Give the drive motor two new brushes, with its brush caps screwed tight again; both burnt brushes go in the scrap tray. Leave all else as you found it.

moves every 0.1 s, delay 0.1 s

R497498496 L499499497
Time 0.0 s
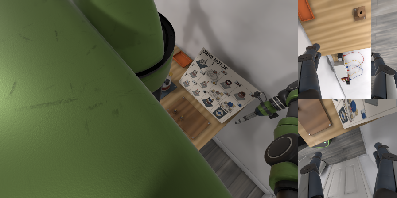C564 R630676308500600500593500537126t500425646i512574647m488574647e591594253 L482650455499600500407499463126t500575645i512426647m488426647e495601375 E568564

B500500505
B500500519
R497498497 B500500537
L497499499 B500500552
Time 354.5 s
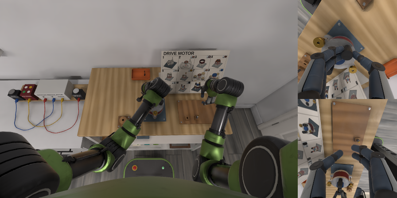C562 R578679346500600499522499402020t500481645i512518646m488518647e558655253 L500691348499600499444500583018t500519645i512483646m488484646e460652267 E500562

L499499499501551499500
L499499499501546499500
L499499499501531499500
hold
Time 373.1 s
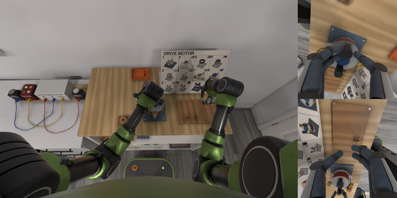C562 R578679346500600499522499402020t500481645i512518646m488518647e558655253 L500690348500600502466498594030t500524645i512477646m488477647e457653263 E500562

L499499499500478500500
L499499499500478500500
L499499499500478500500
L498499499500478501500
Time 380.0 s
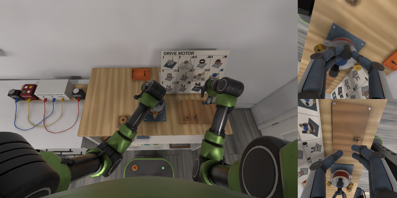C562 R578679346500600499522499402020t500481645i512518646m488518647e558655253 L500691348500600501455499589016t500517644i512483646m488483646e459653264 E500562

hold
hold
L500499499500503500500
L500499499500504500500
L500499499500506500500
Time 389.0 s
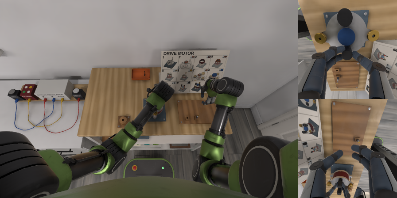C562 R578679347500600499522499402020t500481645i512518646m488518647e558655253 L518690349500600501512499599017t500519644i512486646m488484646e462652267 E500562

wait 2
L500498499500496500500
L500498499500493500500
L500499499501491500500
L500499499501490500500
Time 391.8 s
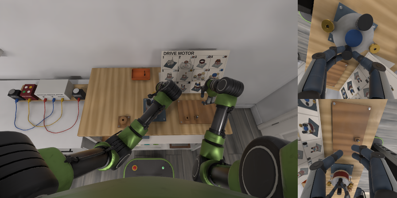C562 R578679347500600499522499402020t500481645i512518646m488518647e558655253 L519690349500600501461500592016t500518644i512486646m488484646e467650270 E500562

L499499500500474501500t500479490i500517492m500521490
L499499500500473501500i500517493
L499499500500474500500t500479491
L498499500500474500500
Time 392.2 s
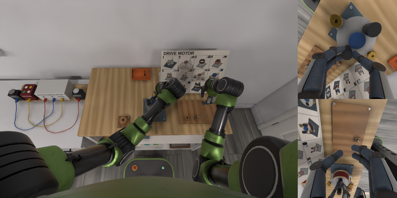C562 R578679347500600499522499402020t500481645i512518646m488518647e558655253 L519691349500600500436500576016t500518644i512486646m488484646e471648273 E500562

L498499500501476500500
L498499500500479501500
L499499500500485501500
L499499500500491500500
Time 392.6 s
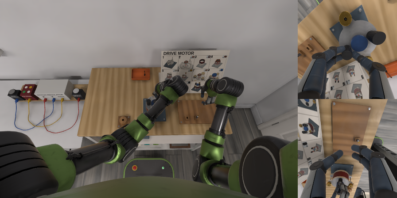C562 R578679347500600499522499402020t500481645i512518646m488518647e558655253 L519690348499600500418499557016t500518644i512486646m488484646e474646277 E500562

hold
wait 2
Lt500484494i500513495m500516494
Lt500494498i500505498m500506498
Lt500501500i500499500m500499500
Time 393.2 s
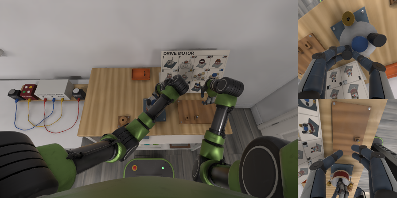C562 R578679347500600499522499402020t500481645i512518646m488518647e558655253 L519690348500600500415500552016t500519644i512486646m488484646e475645278 E500562

L498499500t500502500i500498500m500498500
Lt500503500i500497500m500497500
Lt500503500i500497500
Lm500498500
Lt500499500
hold
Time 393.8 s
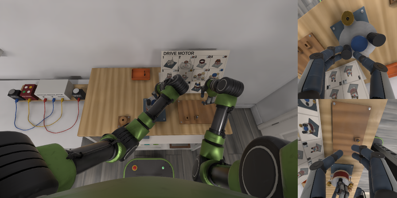C562 R578679346500600499522499402020t500481645i512518646m488518647e558655253 L519690349499600500415499553025t500522644i512481646m488480646e475645277 E500562

hold
L499499499500501500500
L499499499500504500500
L499499499500509500500
L499499499500516500500
L500499499500521500500
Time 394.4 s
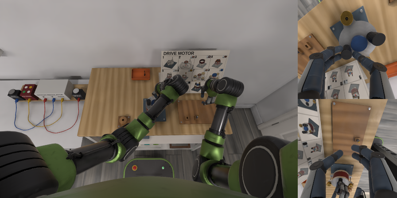C562 R578679346500600499522499402020t500481645i512518646m488518647e558655253 L519690349499600500417499556024t500521644i512481646m488479646e474646277 E500562

L499500499500524500500
L499500499501525500500
L499500499501525499500t500501501i500497500m500498500
L499500499501525499500t500502501i500496500
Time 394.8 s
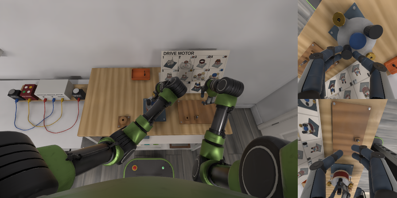C562 R578679346500600499522499402020t500481645i512518646m488518647e558655253 L519690349499600500434499575024t500521644i512481646m488479646e472647274 E500562

L499499499500525499500m500498500
L499499499500525500500t500502500
L499499499500525500500t500502500m500499500
L499499499501525500500
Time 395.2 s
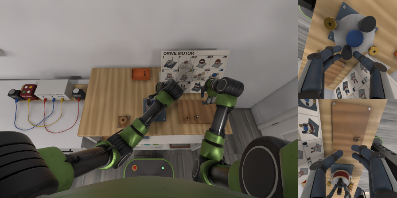C562 R578679346500600499522499402020t500481645i512518646m488518647e558655253 L519690349500600500458500591028t500523645i512477646m488478646e468649271 E500562

L499500499501525499500
L499499499501525499500
L500499499500525499500
L499499499500525500500
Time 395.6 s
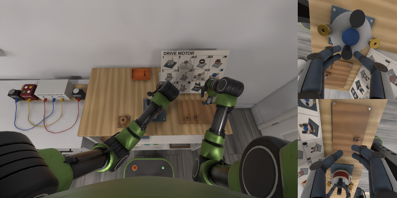C562 R578679346500600499522499402020t500481645i512518646m488518647e558655253 L518690349500600501490499599030t500524645i512477646m488477647e464651268 E500562

L500499500500525500500
L499500499500524500500
L499500499500521499500
L499500499501517499500
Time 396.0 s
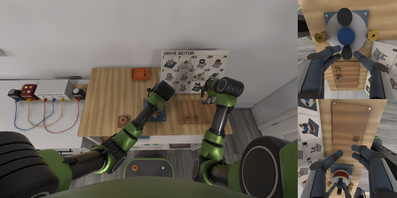C562 R578679346500600499522499402020t500481645i512518646m488518647e558655253 L519690349500600500518500598030t500524645i512477646m488477647e462652267 E500562

L499499499501511499500
hold
hold
hold
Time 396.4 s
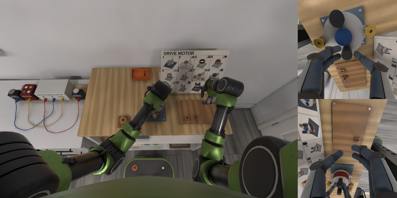C562 R578679346500600499522499402020t500481645i512518646m488518647e558655253 L518690349501600501530499595030t500524645i512477646m488477647e461652266 E500562

hold
Lt500496500i500505500m500505500
hold
Lm500505500
Lt500496500i500505500m500505500
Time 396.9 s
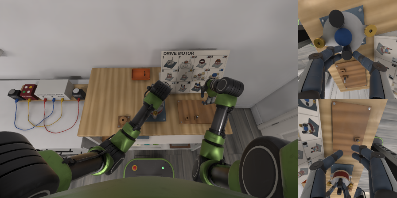C562 R578679346500600499522499402020t500481645i512518646m488518647e558655253 L518690349501600501530499595024t500521645i512481646m488481647e461652266 E500562

Lt500496500i500505500m500505500
Lt500501500m500500499
Lt500499500i500501500m500502500
Lt500495498i500503498m500505498
Lt500490497i500505498m500508498
Lt500492497m500507498
hold
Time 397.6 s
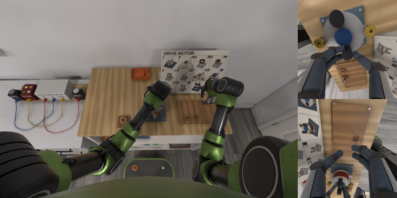C562 R578679346500600499522499402020t500481645i512518646m488518647e558655253 L518690349501600501530499595018t500519645i512484646m488483647e461652266 E500562

hold
L499499499500496500500t500493498m500507498
L499499499500491500500
L499499499500484500500i500505498
L499499499500479500500
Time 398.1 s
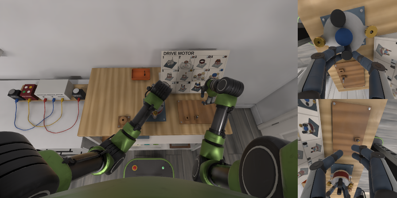C562 R578679346500600499522499402020t500481645i512518646m488518647e558655253 L518690349501600501522499598018t500519645i512484646m488483647e461652266 E500562

L499499499500476500500t500492497i500506498m500508497
L499498499500475500500
L499498499500475500500
L499498499500475501500
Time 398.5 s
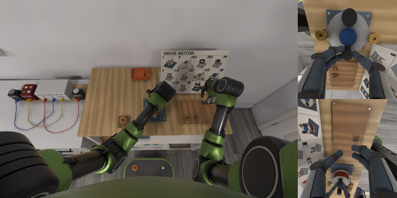C562 R578679346500600499522499402020t500481645i512518646m488518647e558655253 L518690349501600501494499600018t500519645i512484646m488483647e464651268 E500562

L500498499500475501500
L500499499500475500500
L499499499500475500500t500491497
L499499499500475500500i500507498m500509497
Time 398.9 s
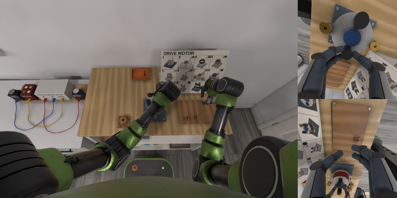C562 R578679346500600499522499402020t500481645i512518646m488518647e558655253 L519690349500600501466500594018t500519645i512484646m488483647e467650270 E500562

L499499499500475501500
L500499499500475501500
L499499500500474500500
L499499500500474500500
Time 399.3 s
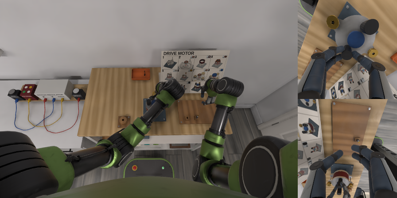C562 R578679346500600499522499402020t500481645i512518646m488518647e558655253 L519690348500600500440499580018t500519645i512485646m488483646e470648273 E500562

L499499500500475500500
L499499500500476500500
L499499500500479500500
L499499500500483500500
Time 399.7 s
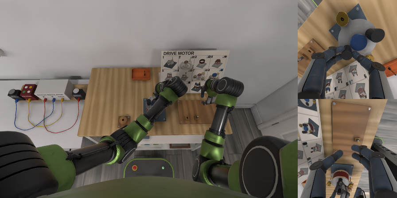C562 R578679347500600499522499402020t500481645i512518646m488518647e558655253 L519690349500600500422500563018t500519645i512484646m488483647e473647276 E500562

L499499500500489501500
hold
L499499500500498500500
hold
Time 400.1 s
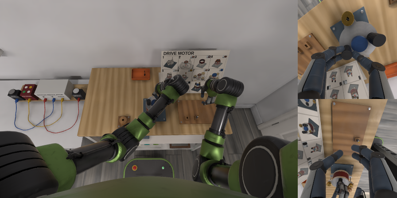C562 R578679347500600499522499402020t500481645i512518646m488518647e558655253 L519690349499600500415499553018t500518645i512484646m488483647e475645278 E500562

hold
Lt500493498i500505498m500507498
Lt500498499i500502499m500502499
Lt500501500i500499500m500499500
Lt500502500i500498500m500498500
Lt500503500i500497500m500497500
Lt500504500i500496500m500496500
Lt500503500m500497500
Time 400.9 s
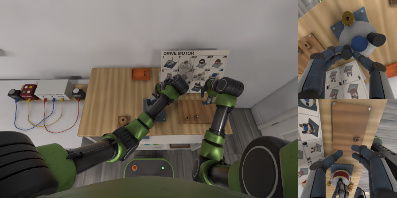C562 R578679346500600499522499402020t500481645i512518646m488518647e558655253 L519690349499600500415499553025t500522645i512481646m488479647e475645278 E500562

Lt500501500
Li500497500m500498500
Lt500501500
hold
L499499499500504500500
L499499499500509500500
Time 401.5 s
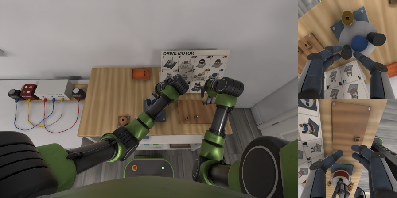C562 R578679346500600499522499402020t500481645i512518646m488518647e558655253 L519690349499600500415499553030t500524645i512477647m488476647e475645277 E500562

L499499499500516500500t500500501
L499500499500521500500
L499499499500524500500
L499499499501525500500
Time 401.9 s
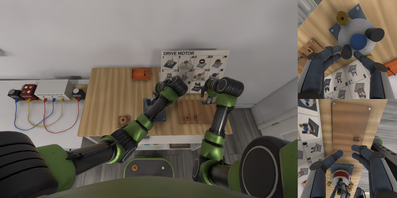C562 R578679346500600499522499402020t500481645i512518646m488518647e558655253 L519690349499600500429499570031t500524646i512477647m488476647e472647275 E500562

L500499499501525499500
L500500499501525499500
L500500499500525499500
L499499499500525500500
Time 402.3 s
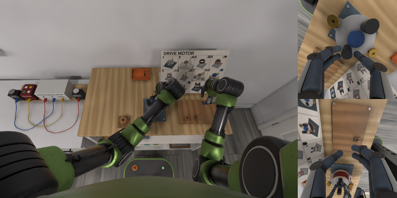C562 R578679346500600499522499402020t500481645i512518646m488518647e558655253 L519690349500600501449499586031t500524646i512477647m488476647e470648273 E500562

L499500499500525500500
L499499499501525500500
L499499499501525499500
L499499499501525499500
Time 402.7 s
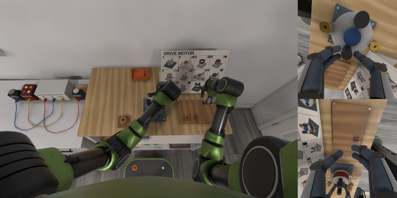C562 R578679346500600499522499402020t500481645i512518646m488518647e558655253 L519690349500600501479499598031t500524646i512477647m488476647e466650269 E500562

L499499499500525499500
L499500499500525500500
L499499500500525500500
L499499499500524499500
